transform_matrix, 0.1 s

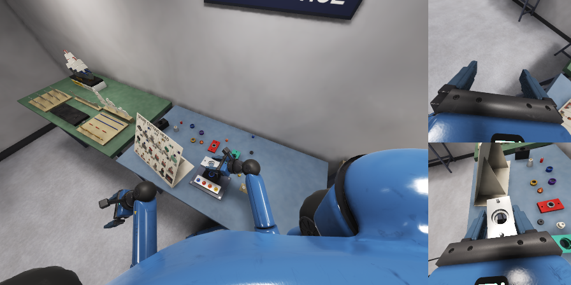R 449 -90 984, 56 63 -54, 75 -66 0, 56. L 320 365 1001, 0 82 -58, 100 0 0, 94. Base. Camera 102 -17 1646, 58 -14 -80, -24 -97 0
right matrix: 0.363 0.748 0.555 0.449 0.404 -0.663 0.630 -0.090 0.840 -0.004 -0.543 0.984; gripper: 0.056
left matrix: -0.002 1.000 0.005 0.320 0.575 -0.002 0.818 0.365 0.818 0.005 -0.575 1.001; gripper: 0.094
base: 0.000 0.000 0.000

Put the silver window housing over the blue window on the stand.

right matrix: 0.363 0.748 0.556 0.449 0.404 -0.664 0.629 -0.091 0.840 -0.004 -0.543 0.950; gripper: 0.046
left matrix: -0.002 1.000 0.004 0.320 0.575 -0.002 0.818 0.365 0.818 0.004 -0.575 1.002
